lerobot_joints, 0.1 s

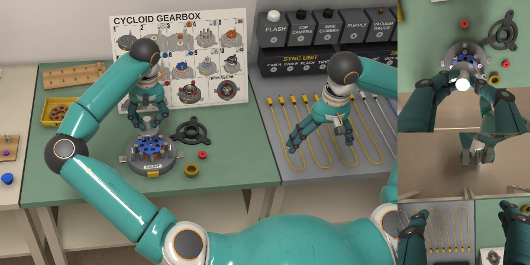R joints 139 66 -47 117 131 -115 7, 346 -136 205, 0 0 -100, 0 100 0, 126, tips 0 -75 146, 12 74 147, -12 74 147. L joints 139 83 -77 95 -69 107 -50, 518 282 142, 0 1 -100, -11 -99 -1, 13, tips 0 16 144, 12 -15 146, -12 -12 146. Torso joints 279. Base. Camera -420 301 1081, 68 -12 -72, -13 -99 4
{"right_j1.pos": 138.9, "right_j2.pos": 66.4, "right_j3.pos": -47.2, "right_j4.pos": 116.9, "right_j5.pos": 131.0, "right_j6.pos": -115.3, "right_j7.pos": 6.6, "right_grip.pos": 100, "right_thumb_x.pos": 0.0, "right_thumb_y.pos": -74.9, "right_thumb_z.pos": 145.6, "right_index_x.pos": 11.5, "right_index_y.pos": 73.6, "right_index_z.pos": 146.7, "right_middle_x.pos": -11.5, "right_middle_y.pos": 73.6, "right_middle_z.pos": 146.7, "left_j1.pos": 139.0, "left_j2.pos": 82.7, "left_j3.pos": -77.0, "left_j4.pos": 94.8, "left_j5.pos": -69.4, "left_j6.pos": 107.0, "left_j7.pos": -50.0, "left_grip.pos": 10, "left_thumb_x.pos": 0.0, "left_thumb_y.pos": 16.4, "left_thumb_z.pos": 144.4, "left_index_x.pos": 11.5, "left_index_y.pos": -15.3, "left_index_z.pos": 146.3, "left_middle_x.pos": -11.5, "left_middle_y.pos": -12.4, "left_middle_z.pos": 145.7, "t1.pos": 279.2, "forward.pos": 0.0, "left.pos": 0.0, "turn_left.pos": 0.0}

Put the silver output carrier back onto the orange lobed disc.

{"right_j1.pos": 138.8, "right_j2.pos": 66.5, "right_j3.pos": -47.2, "right_j4.pos": 117.0, "right_j5.pos": 131.0, "right_j6.pos": -115.3, "right_j7.pos": 6.6, "right_grip.pos": 100, "right_thumb_x.pos": 0.0, "right_thumb_y.pos": -74.9, "right_thumb_z.pos": 145.6, "right_index_x.pos": 11.5, "right_index_y.pos": 73.6, "right_index_z.pos": 146.8, "right_middle_x.pos": -11.5, "right_middle_y.pos": 73.6, "right_middle_z.pos": 146.8, "left_j1.pos": 137.1, "left_j2.pos": 83.6, "left_j3.pos": -78.1, "left_j4.pos": 98.0, "left_j5.pos": -69.6, "left_j6.pos": 103.6, "left_j7.pos": -48.8, "left_grip.pos": 0, "left_thumb_x.pos": 0.0, "left_thumb_y.pos": -2.2, "left_thumb_z.pos": 135.7, "left_index_x.pos": 11.5, "left_index_y.pos": -0.1, "left_index_z.pos": 140.5, "left_middle_x.pos": -11.5, "left_middle_y.pos": 2.0, "left_middle_z.pos": 139.6, "t1.pos": 279.5, "forward.pos": 0.1, "left.pos": 0.2, "turn_left.pos": 0.0}
